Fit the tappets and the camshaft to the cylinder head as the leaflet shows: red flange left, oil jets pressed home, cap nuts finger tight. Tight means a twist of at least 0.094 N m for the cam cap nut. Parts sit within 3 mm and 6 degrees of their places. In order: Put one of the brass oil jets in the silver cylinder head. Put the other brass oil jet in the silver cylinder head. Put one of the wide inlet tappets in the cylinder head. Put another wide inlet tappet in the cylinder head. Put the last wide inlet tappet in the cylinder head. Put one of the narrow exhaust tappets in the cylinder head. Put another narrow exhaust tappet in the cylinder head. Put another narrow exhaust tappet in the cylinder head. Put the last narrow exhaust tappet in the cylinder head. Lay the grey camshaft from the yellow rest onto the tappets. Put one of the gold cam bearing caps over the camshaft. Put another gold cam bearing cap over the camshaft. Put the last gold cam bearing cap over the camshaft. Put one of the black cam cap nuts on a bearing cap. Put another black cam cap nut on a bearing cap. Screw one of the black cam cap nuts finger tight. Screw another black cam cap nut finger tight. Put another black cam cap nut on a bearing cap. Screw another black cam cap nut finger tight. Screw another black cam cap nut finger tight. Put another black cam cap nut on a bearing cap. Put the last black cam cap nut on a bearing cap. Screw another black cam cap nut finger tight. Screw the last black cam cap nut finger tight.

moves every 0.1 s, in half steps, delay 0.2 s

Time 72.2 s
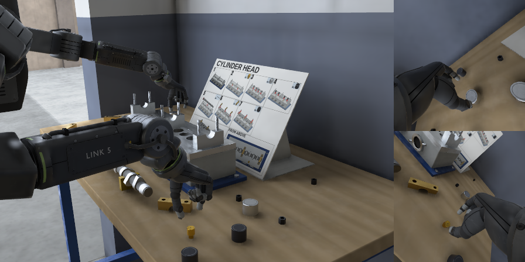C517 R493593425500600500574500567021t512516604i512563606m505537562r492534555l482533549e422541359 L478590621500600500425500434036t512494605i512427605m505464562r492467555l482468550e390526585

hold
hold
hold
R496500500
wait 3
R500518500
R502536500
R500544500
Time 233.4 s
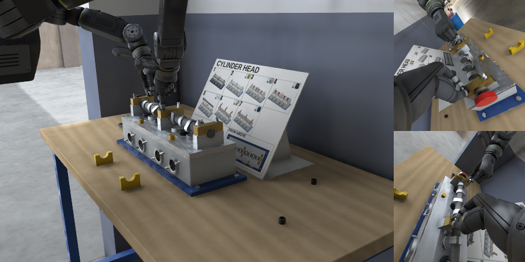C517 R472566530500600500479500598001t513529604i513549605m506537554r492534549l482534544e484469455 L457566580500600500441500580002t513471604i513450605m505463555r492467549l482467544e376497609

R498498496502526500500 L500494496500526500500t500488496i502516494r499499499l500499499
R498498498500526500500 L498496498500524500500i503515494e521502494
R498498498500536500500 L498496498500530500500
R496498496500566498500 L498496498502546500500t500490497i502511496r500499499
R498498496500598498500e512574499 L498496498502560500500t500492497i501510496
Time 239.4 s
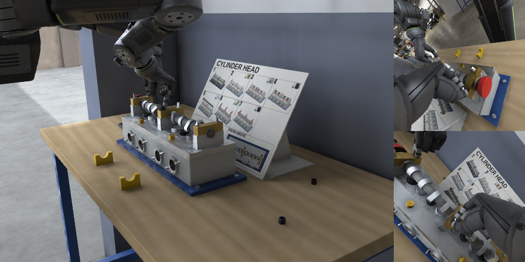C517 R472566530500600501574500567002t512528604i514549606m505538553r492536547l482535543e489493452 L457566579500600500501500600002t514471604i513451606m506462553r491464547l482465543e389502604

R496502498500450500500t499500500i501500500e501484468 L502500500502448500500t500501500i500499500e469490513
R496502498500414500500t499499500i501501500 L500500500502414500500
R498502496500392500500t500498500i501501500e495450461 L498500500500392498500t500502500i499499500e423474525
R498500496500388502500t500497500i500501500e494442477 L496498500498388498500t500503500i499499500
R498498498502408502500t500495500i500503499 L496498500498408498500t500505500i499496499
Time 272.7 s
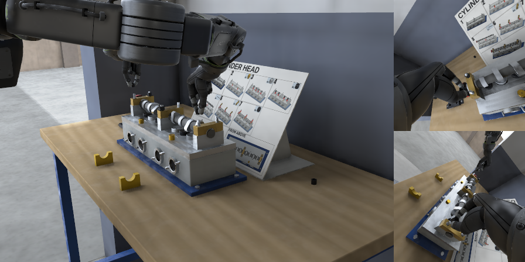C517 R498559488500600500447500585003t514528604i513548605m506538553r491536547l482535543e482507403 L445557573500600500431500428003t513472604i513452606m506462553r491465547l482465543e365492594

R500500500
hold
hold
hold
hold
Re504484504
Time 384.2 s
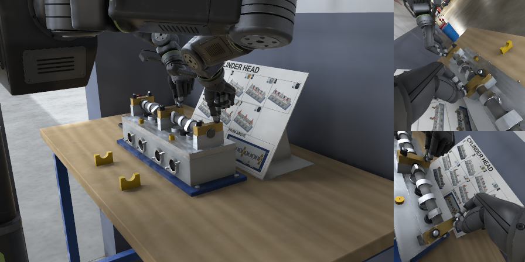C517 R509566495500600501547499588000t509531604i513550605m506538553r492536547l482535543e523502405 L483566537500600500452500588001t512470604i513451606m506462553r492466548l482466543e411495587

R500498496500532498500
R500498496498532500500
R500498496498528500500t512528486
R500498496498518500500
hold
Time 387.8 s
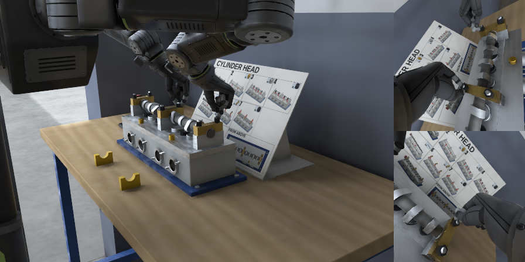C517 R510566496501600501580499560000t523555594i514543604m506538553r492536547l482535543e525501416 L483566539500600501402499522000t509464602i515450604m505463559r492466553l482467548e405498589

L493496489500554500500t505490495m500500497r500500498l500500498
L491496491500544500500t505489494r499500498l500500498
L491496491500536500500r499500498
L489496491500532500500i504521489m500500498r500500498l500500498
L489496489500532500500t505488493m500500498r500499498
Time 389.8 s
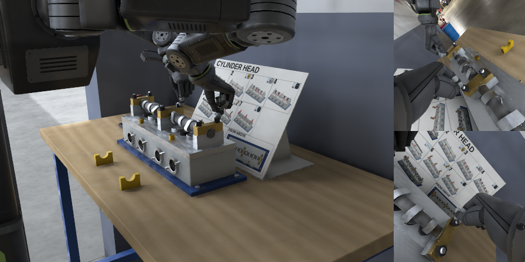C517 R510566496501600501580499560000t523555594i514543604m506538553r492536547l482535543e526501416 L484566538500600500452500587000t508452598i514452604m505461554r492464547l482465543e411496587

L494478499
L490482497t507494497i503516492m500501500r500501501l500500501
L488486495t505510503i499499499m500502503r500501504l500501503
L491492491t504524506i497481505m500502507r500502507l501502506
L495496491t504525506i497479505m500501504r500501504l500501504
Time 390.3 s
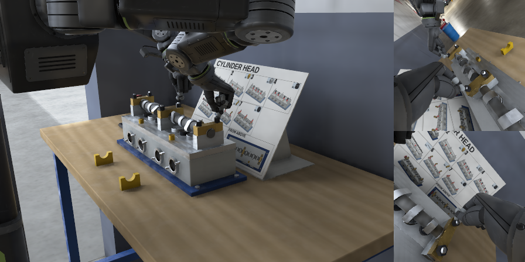C517 R510566496501600501580499560000t523555594i514543604m506538553r492536547l482535543e526501417 L484562538500600500452500587000t508454599i515463600m505462554r492464547l482465543e411494587

Lt505522505m500500502
Lt503510501m500500502r500500502l500500501
Ll501501502
hold
Lm500500502r500500501
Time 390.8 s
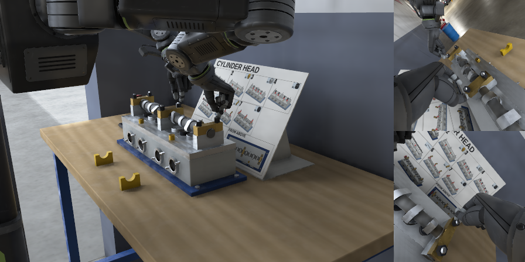C517 R510566496501600501580499560000t523555594i514543604m506538553r492536547l482535543e525501416 L483562538500600500452500588014t512479604i513442605m505464560r492466554l482467548e410493588

Lm500500501
hold
L497496492
L497496490
L497494490
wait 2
L497498494
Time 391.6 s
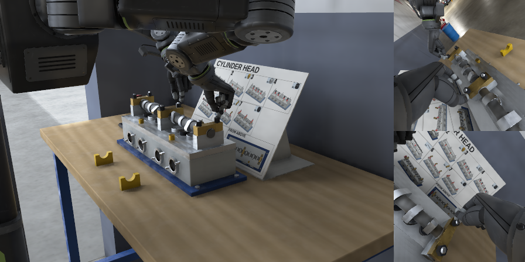C517 R510566496501600501580499560000t523555594i514543604m506538553r492536547l482535543e525501416 L483562537500600500452500588015t513480604i513441605m505464562r492466555l482468550e410493588

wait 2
L497502494
L499510494
L499516494
L499518494
L497514494502482500500t500499500i500502500
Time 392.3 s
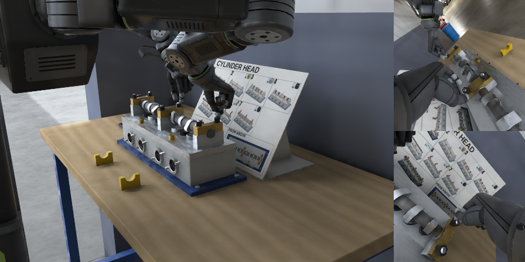C517 R510566496501600501580499560000t523555594i514543604m506538553r492536547l482535543e525501416 L483563537500600500452500587015t513480604i513441605m505464562r492466555l482468550e410494588

L497506494502456500500t500491498i501509498m500500499r500500499l500499499e496476500
L497500494502450498500t500498500i500502500m500499500r500500501l500500501
L497496494500462498500t500498501i500503501m500500501l500500501
L497494494498480498500t500500501m500500501
Lt500498500i500504500
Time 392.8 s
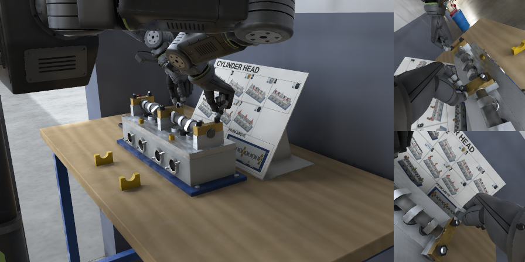C517 R510566496501600501580499560000t523555594i514543604m506538553r492536547l482535543e525501416 L483566537500600501433499574009t513476603i513446605m505463562r492466555l482467550e410491588

L497496494500498500500t500496500i500506500
Lt500496500i501506500
L499498494502508500500i500501500
L497500494502516500500t500496500i500500499
L497500494502524500500t500494498i501510497r500500499
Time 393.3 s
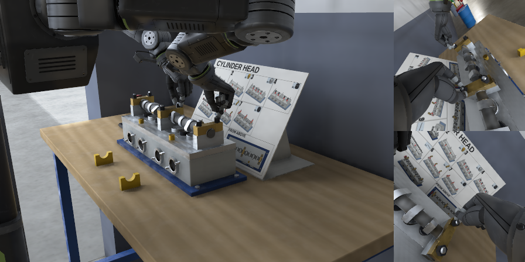C517 R510566496501600501580499560000t523555594i514543604m506538553r492536547l482535543e525501416 L483565537500600500429500570004t513473604i513449606m505464562r492466556l482467550e409490588

L497498494500528500500t502484494i504522492m500500498r500500497l500500498
L497498494500528500500t503475488i506531485m500500497
L497496494500528500500t503474487i506531483l501500498
L497496494500528500500i506530484m500500497r500500498l501499498
L497498494500530500500r500500498
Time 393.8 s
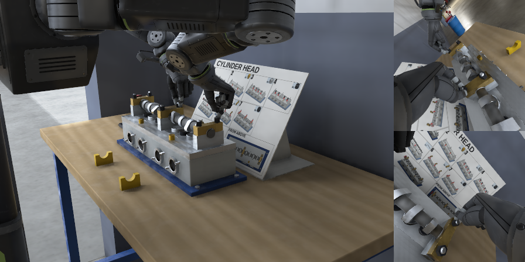C517 R510566496501600501580499560000t523555594i514543604m506538553r492536547l482535543e525501416 L483566537500600500444500583001t513471604i513451606m505463560r492466553l482467549e410493588

L497498494502530500500m500500497r500500498l500500498
L497498494502528500500r500500498l500500498e520508496
L497496494502520500500
Lt505473487m500500497r499500498l500500498
L496496496500504500500
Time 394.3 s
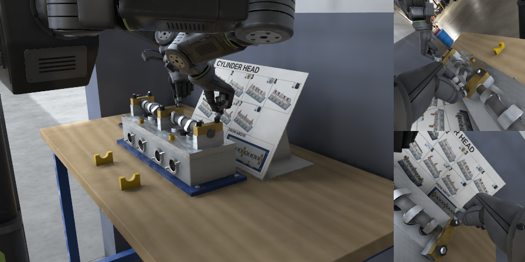C517 R510566496501600501580499560000t523555594i514543604m506538553r492536547l482535543e526501416 L483566537500600500464500593001t512471604i514452606m505463557r492466550l482467546e413496587

Li506528484r500499498l500499498
Lm500499498
hold
L496498496502508500500
L496498496502518500500r499499499l500499500
L498496496500520500500
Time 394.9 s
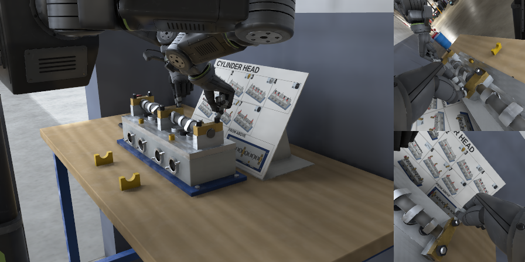C517 R510566496501600501580499560000t523555594i514543604m506538553r492536547l482535543e526501416 L483566537500600500467500594001t512471604i513452606m505462553r492465548l482466543e413496587

hold
L496496496
hold
hold
L496498496502494500500t503482493i504519492
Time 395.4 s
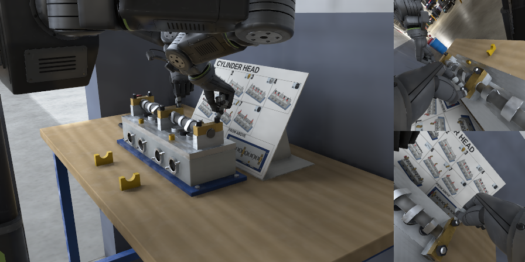C517 R510566496501600501580499560000t523555594i514543604m506538553r492536547l482535543e526501416 L483566537500600499477500597002t513471604i513452606m505462553r491464547l482465543e415498586

L496498496502482500500t501496499i501505499
Re500500498 L496498496502450500500t500501500i500499500e479478506
L496498498502418498500t500501500i500499500
L496498498502402498500t501502500i500499499
L495496493500404498500t501503500i500499499e476468504
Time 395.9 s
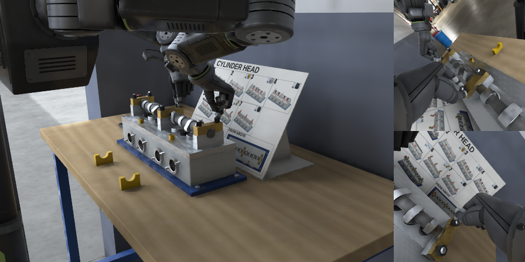C517 R510566496501600501580499560000t523555594i514543604m506538553r492536547l482535543e526501416 L483566537499600501458499591004t512472604i513449606m505462553r491464547l482465543e413496587

L495496491498406500500t500506500i499496499m500500502r500500501l500500501e471516507
Re500496498 L495496491500398498500t500504500m500503504r500501504l500500503e473556508
L499494494500404496500t500496501i500501500m500501509r500502508l501502507e486560503
L503492494501430494500t500495501i501501500
L503494494500462496500i500501500
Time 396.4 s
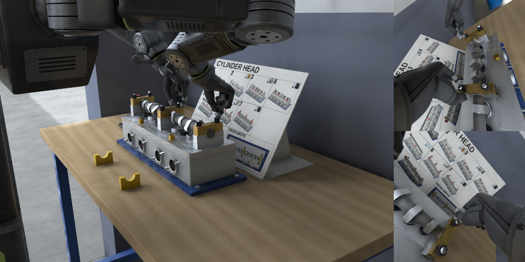C517 R510566496501600501580499560000t523555594i514543604m506538553r492536547l482535543e526501416 L482566537498600501407498536011t513477604i512443606m506464556r491465550l482465545e406494588

Lt500494500
Lt500494500
Lt500498499i500502499
L498498496500508500500t500492497i501509498r500500499l500500499
L498498496500524500500t502482492i503518494m500500498r500500498l500500498
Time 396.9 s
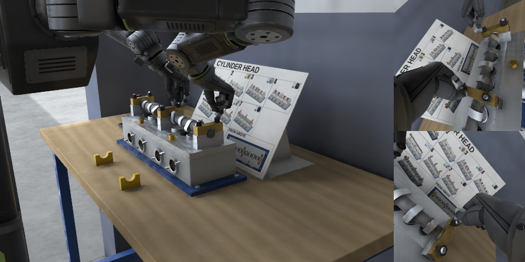C517 R510566496501600501580499560000t523555594i514543604m506538553r492536547l482535543e526501416 L483566537500600500401500513004t513471606i513445606m506463562r491466555l482467550e406500588

L499498494500538500500t503473487i505524489m500500497r500500497
L499498494502544500500t503472486i505525488l501500498
L499496494502546500500m500500497r500500498l501500498e510466497
L499496494500548500500i505525488r500500498
L499496494500544500500m500500497r500500498l500500498
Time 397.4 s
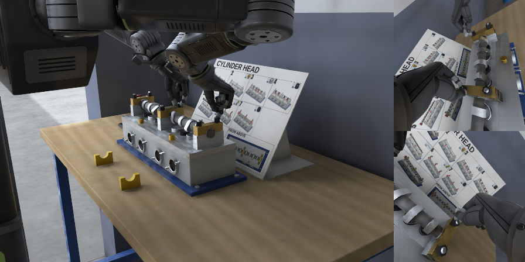C517 R510566496501600501580499560000t523555594i514543604m506538553r492536547l482535543e526501416 L483566537499600500406499535000t513468604i513449605m506463559r491466553l482467548e405497589

L499496492500538498500r500500498l500500498
L499496492500534498500
L499496492500532500500m500500498r500499498l500499498
L499496492500532500500
L499496492500532500500
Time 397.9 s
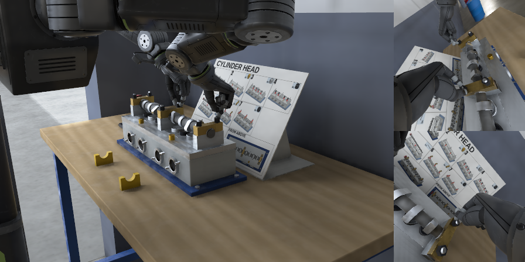C517 R510566496501600501580499560000t523555594i514543604m506538553r492536547l482535543e526501416 L483566538500600500422500563000t514469604i513449605m506463556r491466550l482467545e407491588

L497498492500532500500t501472486m500499498r500499499l500499499
L497496492502530500500
L497498490502530500500
L497496490500532500500e518514496
L497496492500528500500t499472486r500499499
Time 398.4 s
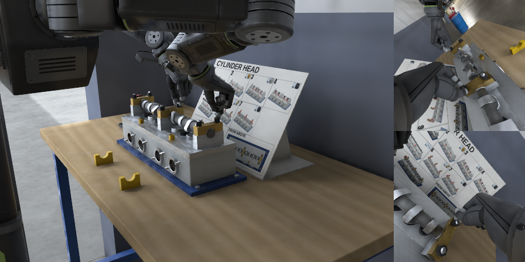C517 R510566496501600501580499560000t523555594i514543604m506538553r492536547l482535543e526501416 L483566538500600500439500579000t516469604i513449605m506462553r492465548l482465543e409493588

hold
hold
hold
hold
L497498490502512500500
L497498490502522500500t497472486i505525487
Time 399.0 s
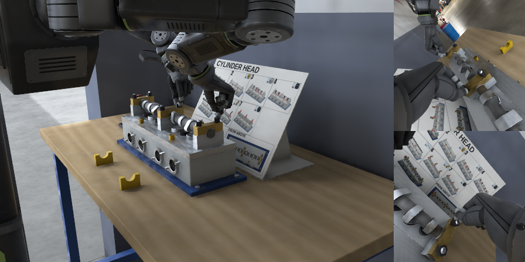C517 R510566496501600501580499560000t523555594i514543604m506538553r492536547l482535543e526501416 L483566538500600500451500587001t516469604i513449605m506462553r492464547l482465543e411495587

L495498491500520502500
hold
L495496491500504500500
hold
hold
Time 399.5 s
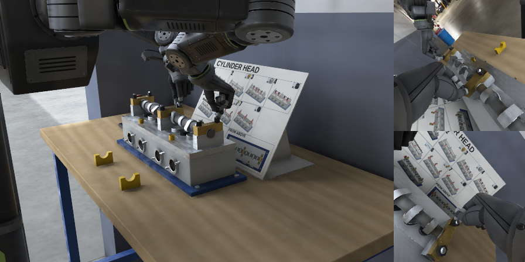C517 R510566496501600501580499560000t523555594i514543604m506538553r492536547l482535543e526501416 L483566538500600499460500592001t516469604i513450605m506462553r492464547l482465543e412497587

L495498491502512500500
L495498491502522502500t496473486
L497498492502520502500
hold
hold
hold
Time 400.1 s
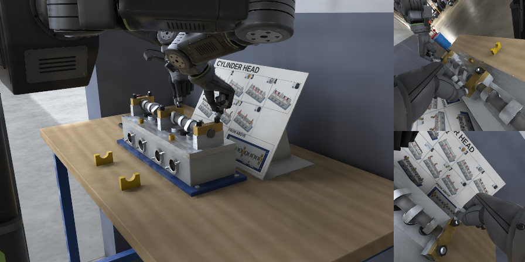C517 R510566496501600501580499560000t523555594i514543604m506538553r492536547l482535543e526501416 L483566537500600500469500595001t516469604i513449605m506462553r492464547l482465543e414498587

L503496494
hold
R497494490 L501490494
R497488494e501482510 L499484494
R495482493e503472508 L500478496
